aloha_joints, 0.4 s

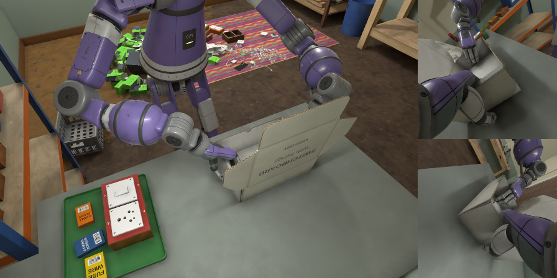R joints 43 48 -48 106 58 -44 -50, 470 -140 22, 45 -7 -89, 16 99 0, 6, tips 14 41 123, 21 62 123, 4 62 124, -12 62 122. L joints 57 31 -46 78 80 -71 -71, 493 107 19, 10 -2 -99, 5 100 -1, 42, tips 14 -20 124, 22 -79 126, 4 -74 125, -12 -75 121. Torso joints 499. Base. Camera 820 -409 677, -58 35 -74, 54 84 -3
[0.991, 0.545, -0.796, 1.361, 1.404, -1.242, -1.234, 0.44, 0.014, -0.020, 0.124, 0.022, -0.079, 0.126, 0.004, -0.074, 0.125, -0.012, -0.075, 0.121, 0.754, 0.840, -0.845, 1.845, 1.011, -0.773, -0.875, 0.06, 0.014, 0.041, 0.123, 0.021, 0.062, 0.123, 0.004, 0.062, 0.124, -0.012, 0.062, 0.122, 0.499, 0.000, 0.000, 0.000]

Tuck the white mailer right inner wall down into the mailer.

[0.991, 0.541, -0.799, 1.355, 1.399, -1.239, -1.236, 0.44, 0.015, -0.019, 0.124, 0.021, -0.077, 0.126, 0.004, -0.074, 0.125, -0.012, -0.074, 0.121, 0.721, 0.831, -0.859, 1.826, 0.989, -0.700, -0.928, 0.00, 0.015, 0.054, 0.118, 0.021, 0.061, 0.123, 0.004, 0.060, 0.123, -0.012, 0.061, 0.121, 0.499, 0.000, 0.000, 0.000]
